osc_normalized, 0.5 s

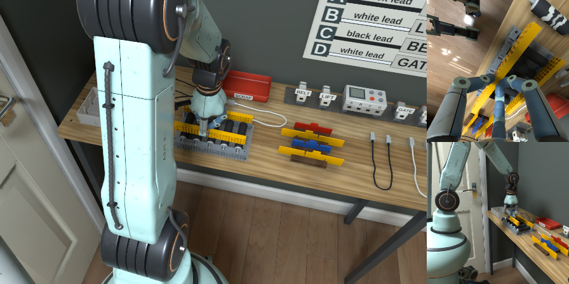R 315 -145 889, 0 1 -100, 94 -33 0, 6, tips 0 -14 145, 5 8 142, -6 8 142. Base. Camera -276 -68 1612, 60 -10 -80, -12 -99 3

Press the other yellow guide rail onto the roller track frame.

[-0.045, -0.024, -0.116, 0.000, 0.003, 0.007, 0.58, 0.000, 0.000, 0.000, 0.000, 0.000, 0.000, 0.000, 0.000, 0.000, 0.000, 0.000, 0.000]
